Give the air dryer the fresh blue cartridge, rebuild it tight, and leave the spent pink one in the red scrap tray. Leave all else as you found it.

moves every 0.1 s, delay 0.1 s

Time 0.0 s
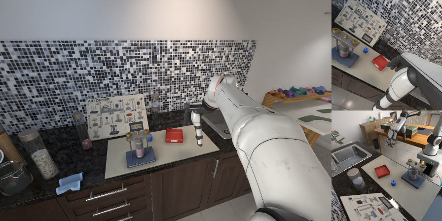C528 R532601389501600499476502597136t521485675i530648677m506649678r482650673l460647646e529540255

hold
Ri499500500m500497500
Ri497500500m500473498r500485502l500497502
Ri494500500m501437479r501441491l502469509
Ri493500499m502422446r502416458l509424494
Rm503443439r503428424l511413455
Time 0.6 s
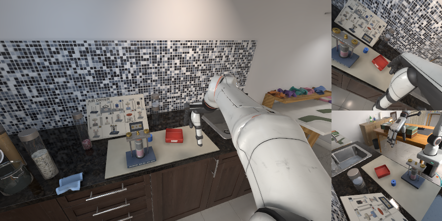C528 R532601389501600498476502597111t521484675i524647677m507586656r483591662l463611655e529540255

Rm502476455r501466433l506444432
R500500500m501495482r501493464l502483451
Rm500498491r501500491l501500480
Ri499501500m500500494r501500497l501501493
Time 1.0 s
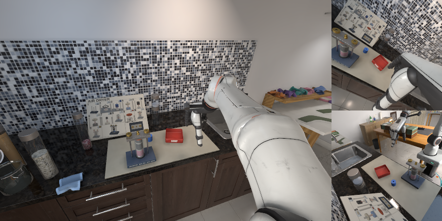C528 R532601389501600499476502597097t521484675i522643678m508562611r485557596l469554590e529540255

R498499500t500506501i499496500m500500495
R496499500t500511501i500490500
R490498501500499500500t500513501i500488500
R484497503t500513500i500489500
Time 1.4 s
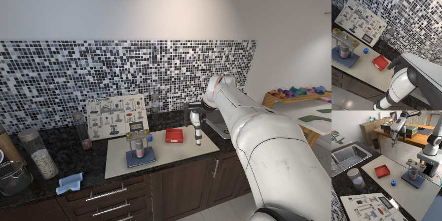C528 R529601389501600499476502597081t522495677i522633678m509562606r486557594l470555585e529540255

R477496505500499500500t500513500i500488500
R471495506500498500500t500513500i500488500
R468494506500497500500t500513500i500489500
R466494506500497501500t500512500i500488500
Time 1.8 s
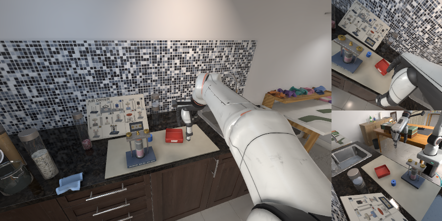C528 R519599391502600498474502596061t522509677i521621678m509562606r486557594l470555585e530540257

R466495507501498501500t500511500i500488500
R467495507501498501500t500510500i500488500
R467495507500498501500t500510500i500490500
R467495507500498501500t500509500i500495500
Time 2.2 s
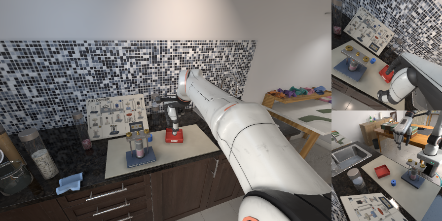C528 R504597395502600498470502595040t522522677i522606678m509562606r486557594l470555585e531540261

R467496507501498501500t500499500
R466497506t500512498i501485497m500500498r500501498l500501498
R467498506500499501500t500501500i500498500m500501500r500501500l500501500
R466499507t500504500m500500501
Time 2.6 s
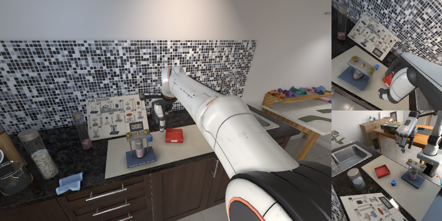C528 R487595398502600498468502595024t522533676i522595677m509562604r486557593l469556584e530540269

R469500507t500509499i500494499m500500499r500500499l501500499
R471501506t500501500i499502500m500500501r500500501l501500500
R479504504
R488510502r500500501
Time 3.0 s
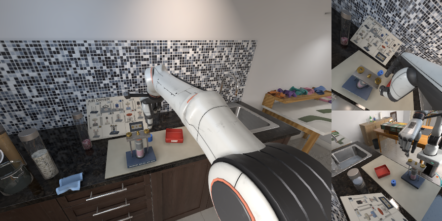C528 R475597401502600498468503595025t522534676i522599678m509562605r486557594l470556584e527540275

R495510501
R499508500
R501504499
hold
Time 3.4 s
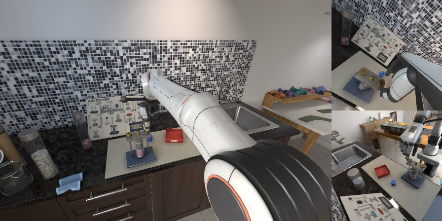C528 R473601401501600498468502595028t521532676i521601678m509562606r486557594l470556585e527540275

hold
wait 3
R502498499
hold
hold
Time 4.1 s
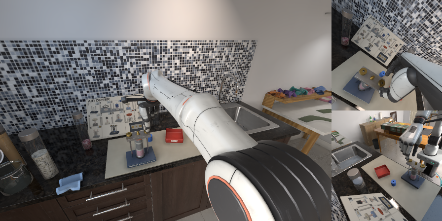C528 R473600401501600498468502595028t521532676i521601678m509562606r486557594l470556585e527540275

hold
R501500499
R501502499
R501504499
R501505499
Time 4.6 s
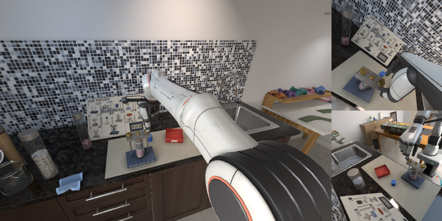C528 R473601401501600498468502595028t521532676i521601678m509562606r486557594l470556585e527540275

R501505499
R501505499
R501505499
R501505500
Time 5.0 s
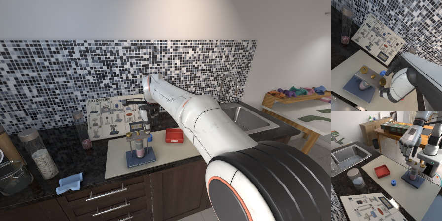C528 R473604401501600498468502595028t521532676i521601678m509562606r486557594l470556585e527540275

R500505500
R501505499
R501503499
R501501499
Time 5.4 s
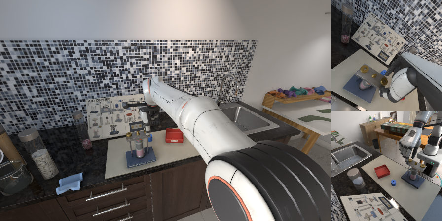C528 R473606401501600498468502595028t521532676i521601678m509562606r486557594l470556585e527540275

hold
hold
R500500500t500501500i500499500
R499500500
Rt501512498i501488498m500500497r500500498l500500498
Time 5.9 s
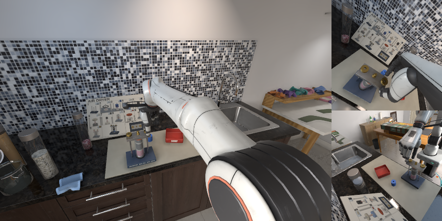C528 R473607401501600498468502595027t521533676i522600678m509562606r486557594l470556585e527540275

Rt500501500i500498500m500500499r500499500l500499500
Rt500505499i500494499r500499500
Rt501520495i502480494m500500498r500500498l501500498
Rt499501501i499498501m500500501r500501501l501500500
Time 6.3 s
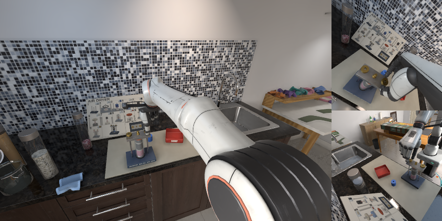C528 R473607401501600498468502595019t522538675i522594677m509562604r486556593l470555584e527540275

Rt499493502i499506502
Rt500498501i500502501m500500501r500501500l500500501
Rt501509498i501491498m500500495r500500496l500500497
Rt501513497i501488497m500500495l501500496
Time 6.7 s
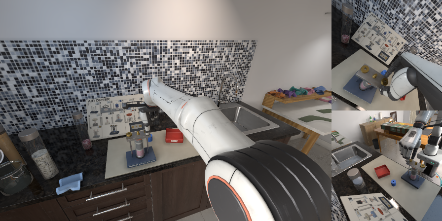C528 R473606401501600498468502595019t521537676i522594678m509562605r486557594l470555584e527540275

Rt500498501i499502501m500500502r500500502l500500501
Rt500501500i500501500m500500504r500500503
Rt500506499i500496499m499500500r500501499l500501500
Rt500512497i501489497m500500495r500500496l501501496
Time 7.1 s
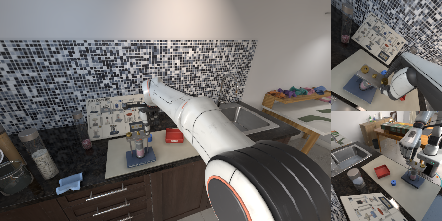C528 R473607401501600498468502595014t522541676i522591677m509562604r486557593l470555584e527540275

Rt501511498
Rm500500497r500500497
Rt500505499i500496499m499500500r500501499
Rt500499500i500501500m500500502r500500502l500500502
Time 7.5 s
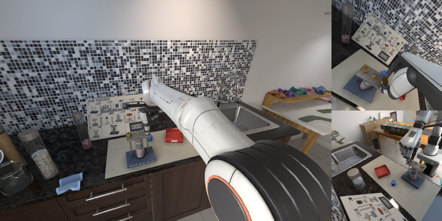C528 R473607401501600498468502595011t522543676i522589677m509562599r486558588l470556580e527540275

Ri500501500r500500502
Rt500498500i500502500m500500502
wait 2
R501500499
R501501499
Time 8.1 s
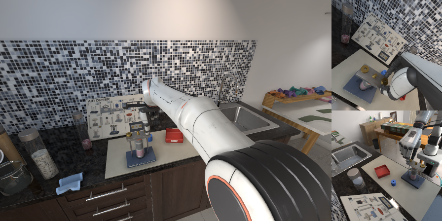C528 R473607401501600498468502595015t522540676i522591677m509562602r486558590l470556582e527540275

R501501499i500501500r500500501
R501501499
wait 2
Rt500502500i499501501m500500504r499500503l500499503
Rt500504500i499499501
hold
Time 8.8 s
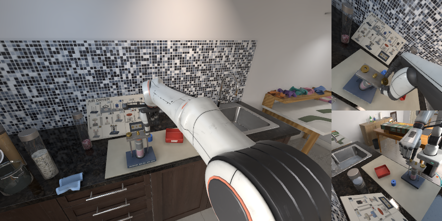C528 R473607401501600499468502595014t522541676i522591677m509562604r486557592l470555583e527540275

Rt500499500i500497500
R501501500t500502500i500499500
Rt500507499i500494499m500500497r500500498l501501498
R501500499t501512497i501490497m500499495r500500496l501501496
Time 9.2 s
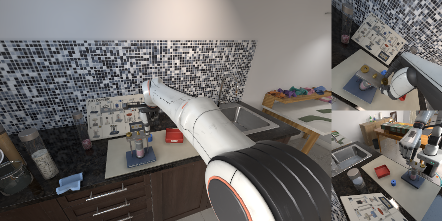C528 R473607401501600499468502595014t521541677i522590678m509562606r486557594l469555585e527540275

Rt501513497i502489497r500500496
Rt501513497i502488497m500500495r500500496l501501496
Rt500509498i501493498m500500495r500500496l501501496
Rt500506499i500496499r500501496
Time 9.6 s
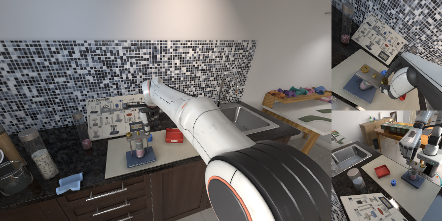C528 R473607401501600498468502595011t522543677i522588678m509562599r486557589l470557580e527540275

Rm500500496r500501496l500501497
Rm500500496r500501496l500501497
Rm500501496l500501497
Rt500507498i500494498m500501497r500501497
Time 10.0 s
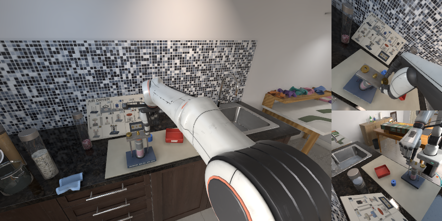C528 R473607401501600498468502595012t522542677i522589678m509562593r486558583l469558575e527540275

R501499499t501509498i501493498m500501497l500501498
Rt500510498i501491498m500501497r499502498l500501498
Rt500506499i501495499
Rm500501500l501500500
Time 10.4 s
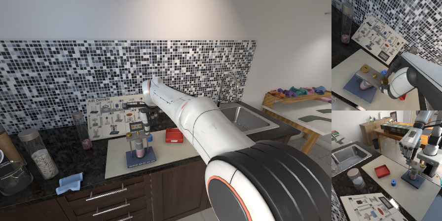C528 R473607401501600498468502595012t522543677i522590678m510563591r486560581l469559574e527540275

Rm500500502r500500501l501499501
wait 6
R501499500500498500500
R501500500500493500500
R501500499500488500500
R501499499500485500500t500507498
